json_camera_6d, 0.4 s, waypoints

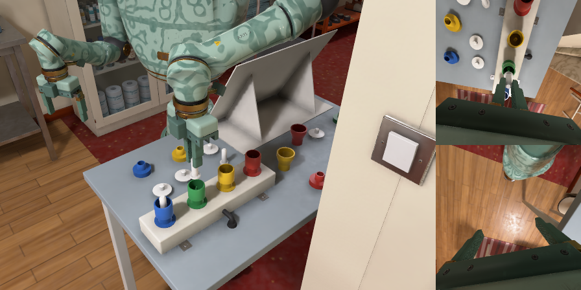R -450 -95 1125, 1 80 60, 94 20 -28, 110. L -50 30 801, 0 80 60, 62 47 -63, 13. Base. Camera 675, -1 -80 -60
{"right": {"position": [-0.450, -0.095, 1.125], "rotation": [0.351, -0.560, 0.751, 0.937, 0.205, -0.285], "gripper": 0.110}, "left": {"position": [-0.050, 0.030, 0.801], "rotation": [0.787, -0.372, 0.493, 0.617, 0.469, -0.632], "gripper": 0.013}, "base": [0.000, 0.000, 0.000]}

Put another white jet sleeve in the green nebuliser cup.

{"right": {"position": [-0.450, -0.095, 1.125], "rotation": [0.351, -0.560, 0.751, 0.937, 0.205, -0.285], "gripper": 0.110}, "left": {"position": [-0.050, 0.045, 0.813], "rotation": [0.787, -0.371, 0.493, 0.617, 0.469, -0.632], "gripper": 0.006}, "base": [0.000, 0.000, 0.000]}
